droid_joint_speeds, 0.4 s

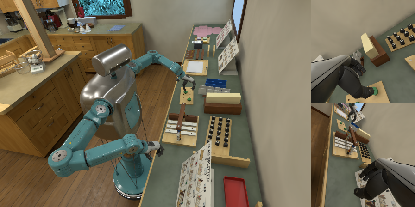R joints 63 95 -59 132 96 -50 -9, 358 -310 1074, 0 0 -100, 71 70 1, 33, tips 15 23 124, 22 70 125, 4 71 125. L joints 70 78 -70 121 50 -73 69, 463 385 1034, 0 -1 -100, -93 -36 1, 48, tips 15 -15 124, 21 -79 125, 4 -79 125. Torso joints 369. Base. Camera 582 -832 1893, -25 73 -63, 96 25 -9

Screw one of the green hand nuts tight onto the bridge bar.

[-0.01, 0.00, -0.01, 0.00, -0.01, 0.01, 0.00, 0.66, 0.000, 0.000, 0.000, 0.000, 0.000, 0.000, 0.000, 0.000, 0.000, -0.24, -0.03, -0.29, -0.38, -0.36, 0.42, 0.27, 0.49, 0.000, 0.000, 0.000, 0.000, 0.000, 0.000, 0.000, 0.000, 0.000, 0.003, 0.000, 0.000, 0.000]
